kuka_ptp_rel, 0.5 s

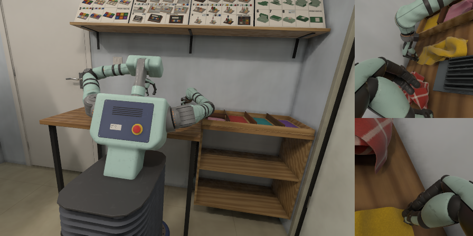R joints 101 50 -51 62 100 -77 23, 775 -162 819, 2 2 -100, 85 52 3, 0, tips 11 39 104, 17 41 105, 3 40 105. L joints 136 69 -69 119 118 -83 71, 508 39 987, 7 -6 -100, -77 63 -9, 35, tips 13 -15 104, 18 -63 105, 3 -63 106. Torso joints 53. Base. Camera -651 -317 1158, 95 13 -27, 15 -99 6

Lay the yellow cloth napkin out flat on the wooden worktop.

R: PTP_REL {A1 0.98, A2 0.42, A3 0.26, A4 0.29, A5 0.87, A6 -1.50, A7 0.80}
R: SET_thumb({thumb_x -2.0, thumb_y -14.8, thumb_z 5.8})
R: SET_index({index_x 1.9, index_y 9.8, index_z 4.6})
R: SET_middle({middle_x -0.1, middle_y 5.3, middle_z 2.1})
L: GRIP(35.4)
